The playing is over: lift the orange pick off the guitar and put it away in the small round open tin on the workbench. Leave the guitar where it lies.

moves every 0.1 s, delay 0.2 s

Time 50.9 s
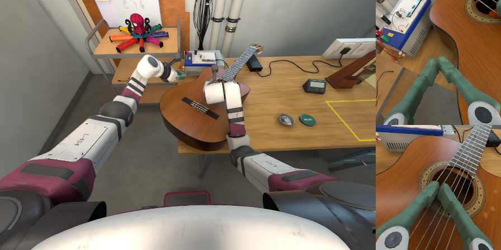C557 R533613381519553583596509472002e547612287 L495611396559560554561511421000e447580309

L503514502500499503500
L502511502500499502500
L501506501
L501502500500499501500
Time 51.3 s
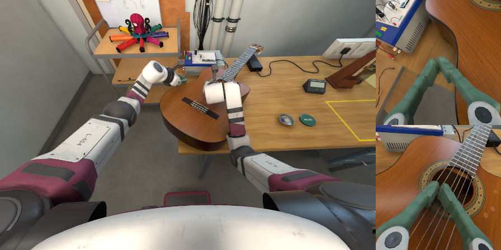C557 R533613381519553583596509472002e547612287 L495618397555562556562515423000e449580309

hold
L501502500
hold
hold
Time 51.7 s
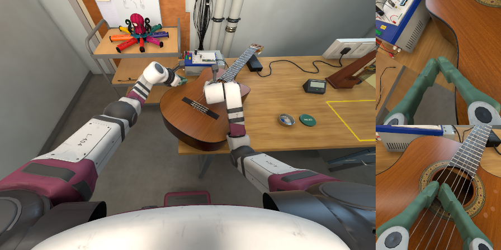C557 R533613381519553583596509472002e547612287 L495618397554562557562516423000e450580309

R501503501
R500503502 L501502499
R499503503 L502502498
R499503504 L502503497
R499503504 L503504497
